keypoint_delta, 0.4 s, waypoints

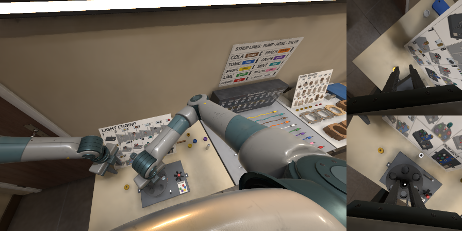R -96 674 131, 0 100 0, 72 0 70, 31. L -303 662 188, 0 100 0, 24 0 97, 35. Base. Camera 809, 0 76 65, 100 0 0

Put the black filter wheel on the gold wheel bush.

R502500501522499521478499478 L503500501 B501500500
